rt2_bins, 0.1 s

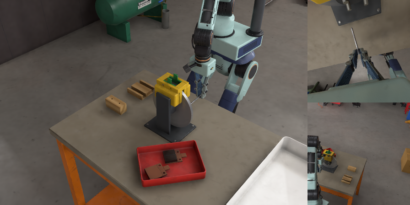R 407 210 898, -4 0 -100, 10 -99 -1, 12. Camera 1369 983 1839, -51 -58 -63, -74 67 -2

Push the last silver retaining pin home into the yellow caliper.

0 128 127 146 128 127 126 255
